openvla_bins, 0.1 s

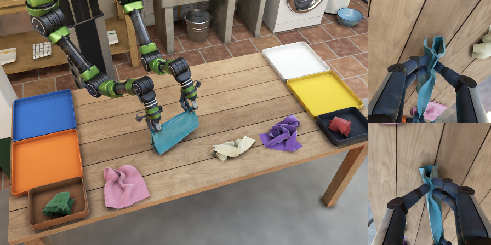R -138 33 1623, 0 67 74, -58 -60 55, 4, tips 0 -9 145, 12 13 147, -12 12 147. L 23 -69 1712, 1 67 74, 69 53 -49, 7, tips 0 15 145, 12 -8 147, -12 -10 146. Base. Camera 1393, 0 -67 -74

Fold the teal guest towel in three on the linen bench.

130 127 124 128 128 128 0 128 128 128 128 128 128 128 128 128 130 128 125 128 128 128 0 128 128 128 128 128 128 128 128 128 128 128 128
